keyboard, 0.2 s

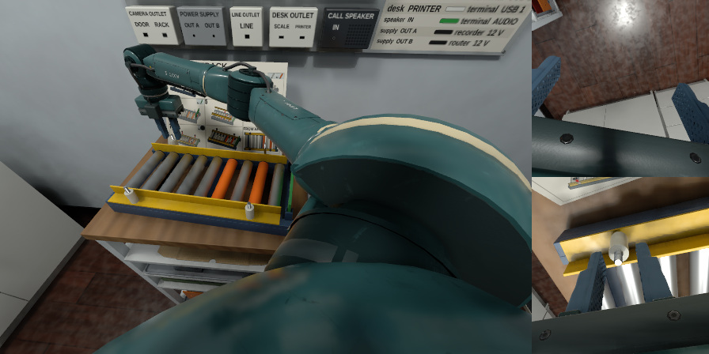R -297 348 536, 0 100 0, 99 0 -16, 31. L -526 198 -134, 0 100 0, -57 0 -82, 110. Base. Head -56 45. Camera 455, 0 71 71, 100 0 0

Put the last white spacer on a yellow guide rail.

R> d20 r29 q2
